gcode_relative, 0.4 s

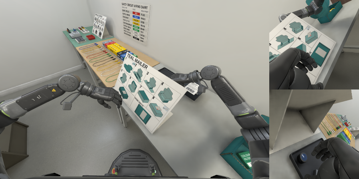R 498 -240 940, 16 9 -98, 41 90 15, 48, tips 15 15 124, 21 79 126, 4 78 125, -13 79 122, -28 81 109. L 342 114 967, 0 -26 -96, 0 96 -26, 38, tips 15 -20 124, 21 -73 125, 4 -73 125, -12 -73 121, -28 -75 109. Base. Camera 91 0 1383, 67 1 -75, 1 -100 0

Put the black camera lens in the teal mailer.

T1 G91 G1 X21.7 Y28.1 Z-21.3 A-3.5 B6.5 C11.4 S48.0
T2 G91 G1 X0.4 Y0.2 Z-0.2
